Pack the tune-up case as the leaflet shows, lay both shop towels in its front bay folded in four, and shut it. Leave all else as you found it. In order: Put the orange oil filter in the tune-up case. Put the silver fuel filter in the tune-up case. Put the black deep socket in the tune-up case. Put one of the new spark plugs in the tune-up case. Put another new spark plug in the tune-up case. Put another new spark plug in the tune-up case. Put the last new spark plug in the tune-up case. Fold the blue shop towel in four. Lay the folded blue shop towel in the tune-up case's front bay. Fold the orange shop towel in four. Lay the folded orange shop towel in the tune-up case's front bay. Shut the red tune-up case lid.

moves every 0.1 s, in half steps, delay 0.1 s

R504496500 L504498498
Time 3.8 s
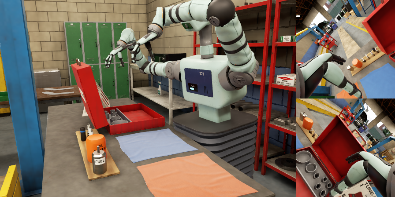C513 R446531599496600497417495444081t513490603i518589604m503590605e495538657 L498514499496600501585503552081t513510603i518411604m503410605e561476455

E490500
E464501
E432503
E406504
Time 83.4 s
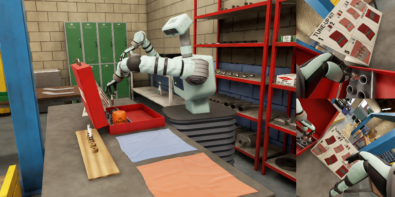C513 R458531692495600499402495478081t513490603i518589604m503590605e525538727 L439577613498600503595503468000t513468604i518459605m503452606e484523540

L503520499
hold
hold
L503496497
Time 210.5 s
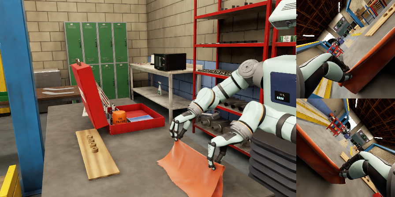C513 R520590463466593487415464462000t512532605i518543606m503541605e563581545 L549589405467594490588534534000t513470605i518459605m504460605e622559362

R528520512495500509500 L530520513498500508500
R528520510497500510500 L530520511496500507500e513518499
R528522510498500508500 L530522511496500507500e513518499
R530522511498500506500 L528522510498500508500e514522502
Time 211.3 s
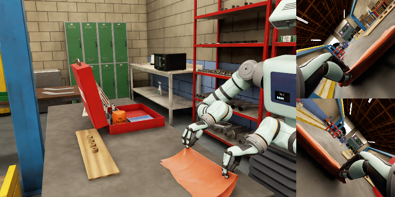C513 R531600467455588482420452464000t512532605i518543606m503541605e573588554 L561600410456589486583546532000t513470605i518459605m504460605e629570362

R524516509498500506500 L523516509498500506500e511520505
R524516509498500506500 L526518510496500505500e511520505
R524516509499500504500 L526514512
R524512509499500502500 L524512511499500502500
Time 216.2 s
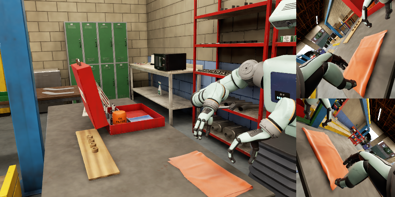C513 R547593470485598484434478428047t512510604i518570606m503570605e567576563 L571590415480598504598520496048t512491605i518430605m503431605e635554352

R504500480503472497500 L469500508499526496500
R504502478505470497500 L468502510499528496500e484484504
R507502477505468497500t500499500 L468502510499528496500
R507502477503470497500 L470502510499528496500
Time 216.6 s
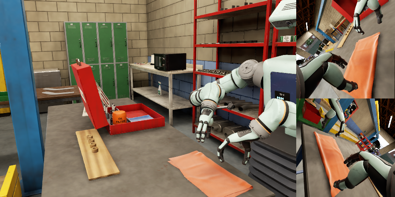C513 R548593464490598485450482415055t512506604i518573605m503573605e564573562 L563591416485599506596516477055t513495604i518426605m503427605e632551353

R505504476505470497500 L470504510499530496500
R505504476505470497500 L470504512499530496500
R505504476504470499500 L471504513499528498500
R505504476502470499500 L471504515499528498500
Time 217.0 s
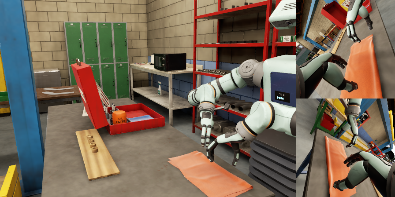C513 R549595458495599487471487405056t512505604i518573605m503573605e561571558 L555592419491599508589511455055t513495604i518426605m503427605e627548355

R505504474502470499500 L471506513497528497500
R505504474504470499500 L471506515497528497500
R504506472504470499500 L468506516497528497500
R502506471504470501500 L468506516497528497500
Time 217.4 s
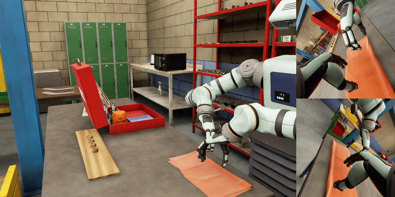C513 R551597451499599490494490401056t512505604i518573605m503573605e558570552 L547594422496600507577508437055t513495604i518426605m503427605e620548360

R504508472504470501500 L468508516497528497500
R502508471504470501500 L470510517496528499500
R502512471504470501500 L476514518498528499500
R504514472502470501500e498510456 L481516517498528499500
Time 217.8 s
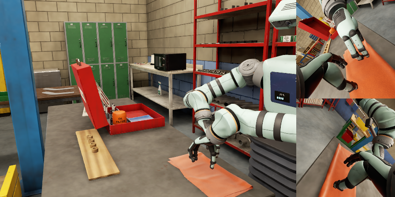C513 R552600444501600493518493402056t512505604i518573605m503573605e556570543 L538597426500600505562504421055t513495604i518426605m503427605e612549367

R506516479502472501500e502512463 L485518516498526499500
R506516485502474501500 L492518512499520502500
R505516491500480500500 L500516508499512502500
R504516493499486502500 L503516505498508499500
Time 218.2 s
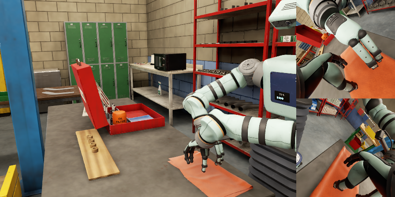C513 R554604439502600496539495408056t512505604i518573605m503573605e555571535 L533601430501600504545504411055t513495604i518426605m503427605e608553373

R503514497499492502500 L501512502
R502512501500496500500 L502508501500502500500
R502510501 L502508501
R502508501 L502508501
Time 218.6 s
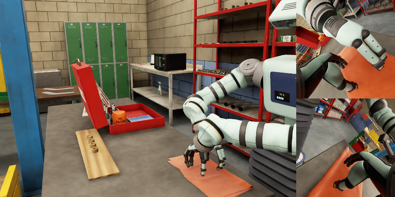C513 R554608438502600495546495411056t512505604i518573605m503573605e556573534 L533605431502600504542503409055t513495604i518426605m503427605e607556375

R502506501 L502508501
R502508501 L502506501
R502508501 L504506501
R504508501 L504508501
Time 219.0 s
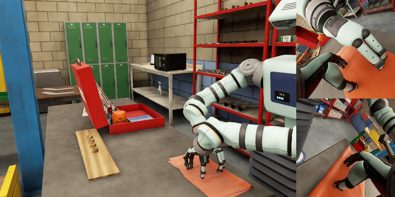C513 R554610438502600495546495411056t512505604i518573605m503573605e557574533 L533607431502600504542503409055t513495604i518426605m503427605e607557376

R504506501 L502506501
hold
Lm501499500
hold
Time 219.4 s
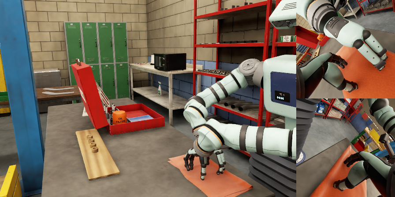C513 R554612438502600495546495411056t512505604i518573605m503573605e558575534 L533608431501600504541503409056t513495604i518426605m503427605e607558376

hold
Rt500506500i500496500m501495500 Lt500494500i500505500m500505501
hold
Ri500495500m500495500 Li500505500
Rt500505500i500495500m500495500 Lt500495500i500505500m500505500
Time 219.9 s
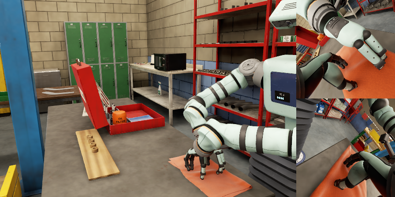C513 R554612438502600495546495411049t512509604i518571605m504570605e558575534 L533608431501600504542503409049t513492604i518430605m504430605e607558376

Rt500504500i500495500m500495500 Lt500495500i500505500m500505500
Rt500504500i500495500m500495500 Li500505500m500505500
Rt500504500i500495500m500495500 Lt500496500i500505500m500505500
Rt500504500i500495500m500495500 Lt500496500i500505500m500505500
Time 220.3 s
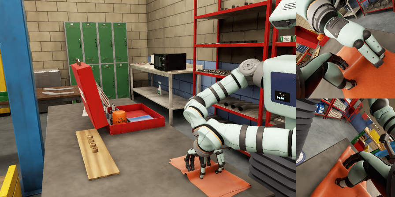C513 R555612438502600495546495411040t512513604i518565606m503565605e558575534 L533608431501600504541503409041t513488604i518435605m504435605e607558376

Rt500504500i500495500m500495500 Lt500496500i500505500m500505500
Rt500504500i500494500m500495500 Lt500496500i500505500m500505500
Rt500504500i500494500m500495500 Lt500495500i500505500m500505500
Rt500504500i500494500m500495500 Li500505500m500504500
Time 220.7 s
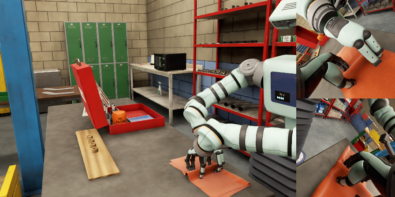C513 R555612438502600495546495411030t512517604i518560606m503559605e558575534 L533608431501600504542503409033t513486605i518440605m504440605e607558376

Rt500504500i500494500m500495500 Lt500495500i500505500m500504500
Rt500504500i500494500m500495500 Lt500495500i500505500m500504500
Rt500505500i500494500m500495500 Lt499495500i500505500m500504500
Rt500505500i500493500m500495500 Lt499495500i500506500m500504500
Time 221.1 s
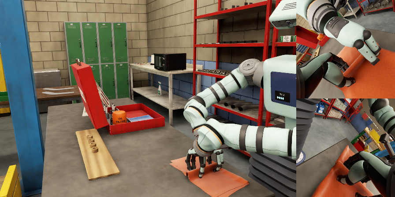C513 R555612438502600495546495411019t512521605i518553606m503553605e558575533 L533608431502600504542503409024t513482605i518445606m504445605e607558376

Rt500505500i500493500m500495500 Lt500494500i500506500m500504500
Rt500505500i500493500m500495500 Lt500494500i500506500m500504501
Rt500505500i500493499m500495500 Lt500494500i500506500m500504501
Rt500505500i500492498m500495500 Lt499494500i500507500m500505500
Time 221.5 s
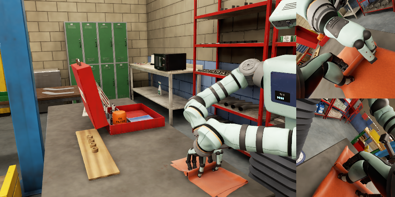C513 R555612438502600495546495411007t513527605i518546606m503548605e558575533 L533608431502600504542503409014t513477605i518451606m504450606e607558376

Rt500505500i500493498m500495500 Lt499494499i500507499m500506499
Rt500506500m500495500 Lt499493499i500508498m500506499
Rt500502499m500494499 Lt500494500m500505500
Rt500506499m500497499 Lm500504501
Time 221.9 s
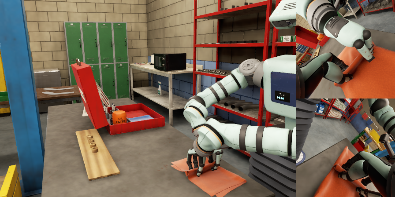C513 R555612438502600495546495411002t512528606i519542605m503543606e558575533 L533608431502600504542503409002t513472605i519458605m504457605e607558376

Rt501512497i498493497m501496498 Lt500500499m500505500
Rt501516495i498491496m501495497 Lt500494498i499504499m500502499
Lt500489497i498507498m500503498
Lt501485496i498508497m500503498
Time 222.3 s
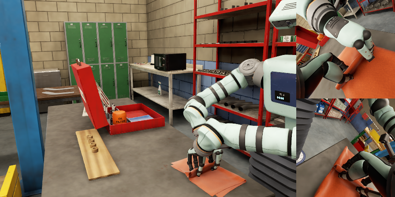C513 R554612438502600495546495411000t512529605i518542605m504543606e558575533 L533608432501600504541503409001t513472605i519459605m504459605e607558376

hold
hold
hold
R501494502 L501496498
R502486501 L501488498
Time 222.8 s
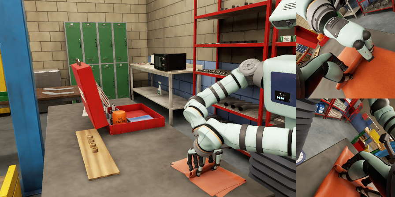C513 R554611438502600495546495411000t512529605i519542605m504543606e558575533 L533608431502600504542503409000t513471605i518458605m503459605e607558376

R502480501 L502480501
R504478501 L504476501
R504476501 L504476501
R504476501 L502476501
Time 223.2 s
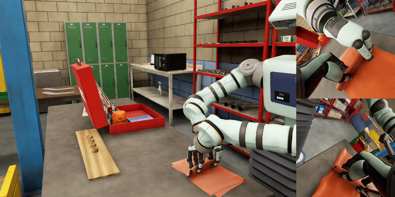C513 R554608438502600495546495411000t512529605i518542605m504543606e556573534 L533605431502600504542503409000t513471605i518458605m503459605e607556375

R502474501 L500474500
R500470500 L500470500
R502462501 L500462500
R501456502500502500500 L500456500
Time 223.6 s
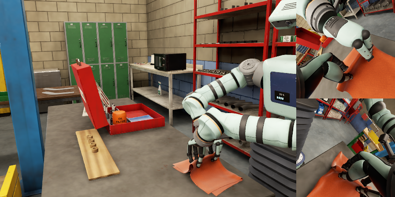C513 R554602438502600495546495411000t512529605i518542605m504543606e555570534 L533599431502600504542503409000t513471605i518458605m503459605e607553375

R501454502 L501456502499502502500
R501456502500502500500 L501456502
R501456502500502500500 L501454502500502500500
R501456502500502500500 L499456502501504498500
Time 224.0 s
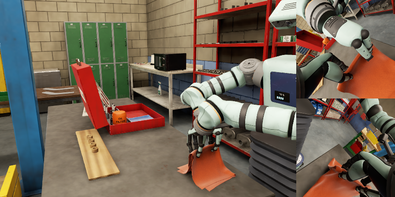C513 R554592439502600495544495411000t512529605i518542605m504543606e552564534 L533589432501600504541503409000t513471605i518458605m503459605e606548374

R499454502500502500500 L499454504
R499454504500502500500e493480496 L498454506500502500500
R498454506500504500500 L496452507
R498452508 L497452510500502500500
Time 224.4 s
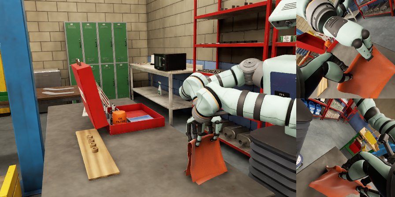C513 R553583439501600495543495410000t512529605i518542605m504543606e550558534 L532580433502600504539503408000t513471605i518458605m503459605e604543374

R497454510500502500500 L497452512500504500500
R499454510 L496452513e488470513
R496454513500502500500 L496454515500502500500
R496454515 L494456515
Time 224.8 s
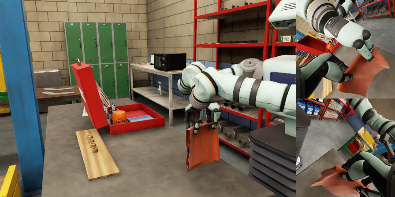C513 R552573441501600495541495409000t512529605i518542605m504543606e548552535 L531570435502600504537503407000t513471605i518458605m503459605e602536376

R492456521501502498500 L491456518
R491460524 L491458523499502502500
R490464528 L488464528
R489468530 L487468532
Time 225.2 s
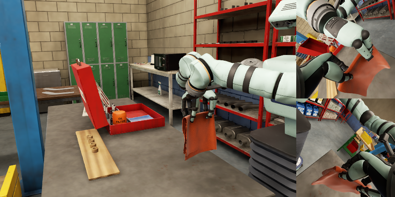C513 R550564446502600495540495409000t512529605i518542605m504543606e547546538 L528561440501600504536503407000t513471605i518458605m503459605e599531381

R486472534 L486472534
R486476534 L486476534
R490482528 L490482528
R495488519 L495488519
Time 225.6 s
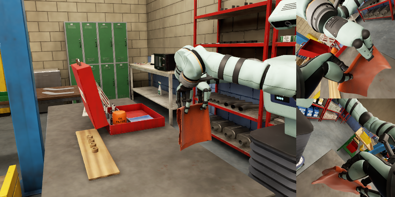C513 R546559453502600495540494409000t512529605i518542605m504543606e548542544 L525556448502600504536503407000t513471605i518458605m503459605e595527388

R499492510 L500492508
L502496501
hold
hold
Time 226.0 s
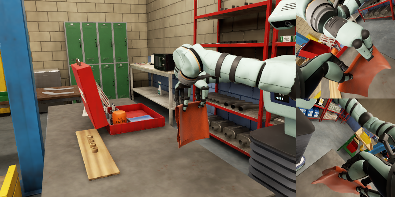C513 R545558455502600495540495409000t512529605i518542605m504543606e548541546 L524555450501600504536503407000t513471605i518458605m503459605e594526391

hold
hold
hold
hold
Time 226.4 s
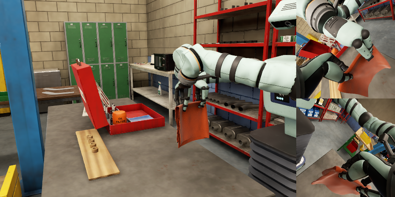C513 R545558455502600495540495409000t512529605i518542605m504543606e548541546 L524555450501600504536503407000t513471605i518458605m503459605e594526391

L502496499
hold
hold
hold
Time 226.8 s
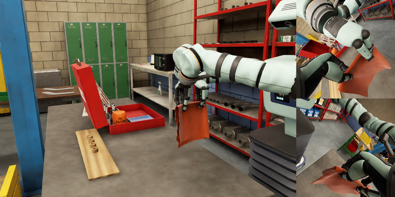C513 R545558455502600495540495409000t512529605i518542605m504543606e548541546 L524555450501600504536503407000t513471605i518458605m503459605e594526391

hold
hold
hold
hold
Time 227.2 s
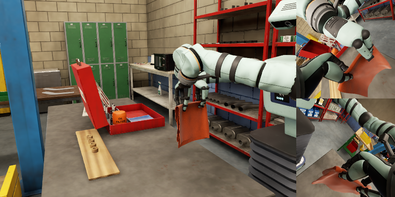C513 R545558455502600495540495409000t512529605i518542605m504543606e548541546 L524555450501600504536503407000t513471605i518458605m503459605e594526391

hold
hold
hold
hold
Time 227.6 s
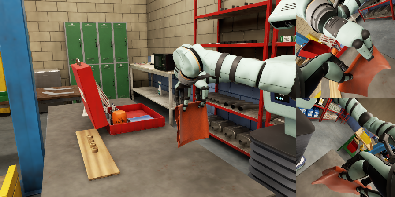C513 R545558455502600495540495409000t512529605i518542605m504543606e548541546 L524555450501600504536503407000t513471605i518458605m503459605e594526391

hold
B500497500
B500492500
B500486500
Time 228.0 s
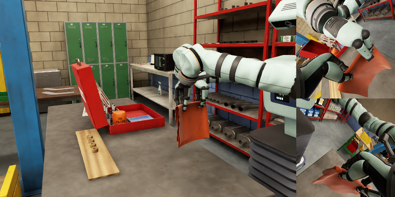C513 R545558456502600495540495409000t512529605i518542605m504543606e548541547 L524555450501600504536503407000t513471605i518458605m503459605e594526392

B500480500
B500475500
B500470500
B500465499
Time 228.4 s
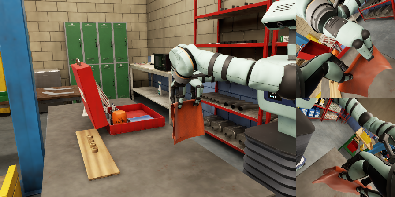C513 R542558465502600495540495409000t512529605i518542605m504543606e545541554 L520555459501600504536503407000t513471605i518458605m503459605e591526400

B500461499
B500456500
B500451500
B500447499
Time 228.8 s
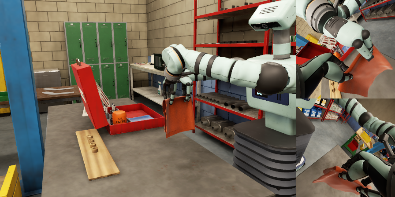C513 R535558482502600495540495409000t512529605i518542605m504543606e538541571 L513555476501600504536503407000t513471605i518458605m503459605e585526416

B500444499
B500441500
B500438500
B500435499
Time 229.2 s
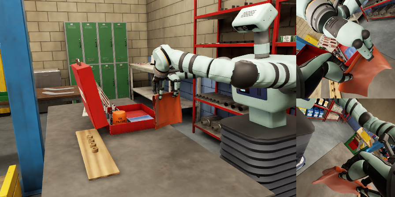C513 R525558506502600495540495409000t512529605i518542605m504543606e529541594 L504555501501600504536503407000t513471605i518458605m503459605e575526439

B500433499
B500431499
B500429499
B500428500
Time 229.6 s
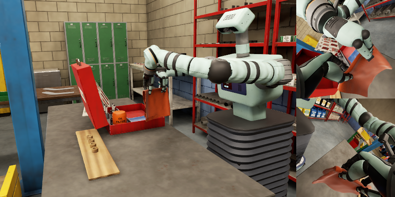C513 R514558535502600495540495408000t512529605i518542605m504543606e519541622 L493555529501600504535503406000t513471605i518458605m503459605e564526467

B500429500
B500428499
B500428499
B500429499
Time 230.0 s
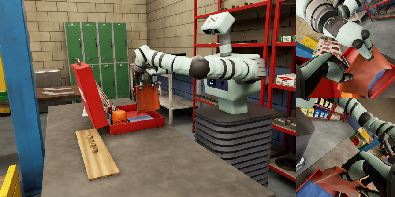C513 R503558565502600495540495408000t512529605i518542605m504543606e507541652 L481555560501600504535503406000t513471605i518458605m503459605e552526497

B500430499
B500431500
B500434500
B500437499
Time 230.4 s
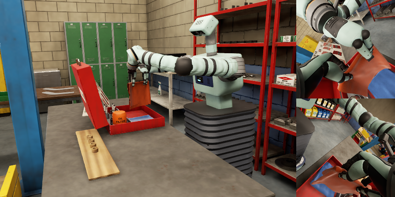C513 R491558595502600495539495408000t512529605i518542605m504543606e496541682 L469555589501600503535503406000t513471605i518458605m503459605e541526527

B500439499
B500442500
B500446500
B500449499
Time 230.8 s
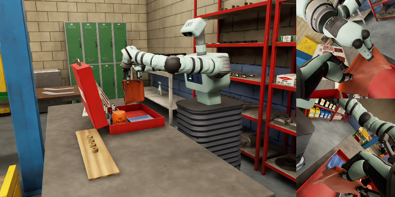C513 R481558620502600495539495408000t512529605i518542605m504543606e486541708 L460555615501600503535503406000t513471605i518458605m503459605e531526552

B500453499
B500458500
B500463500
B500468500
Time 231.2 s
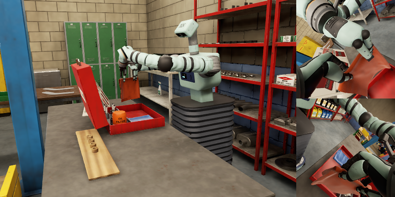C513 R474558639502600495539494408000t512529605i518542605m504543606e479541728 L452555634501600503535503406000t513471605i518458605m503459605e523526572

B500472500
B500477500
B500483500
B500489500
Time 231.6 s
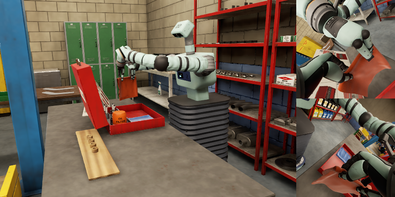C513 R470558650502600495539494408000t512529605i518542605m504543606e474540739 L448555645501600503535503406000t513471605i518458605m503459605e519526584

B500494500
hold
hold
hold
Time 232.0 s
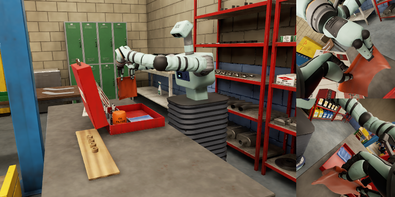C513 R469558652502600495539495408000t512529605i518542605m504543606e473540743 L448555646501600504535503406000t513471605i518458605m503459605e518526587

hold
hold
hold
hold
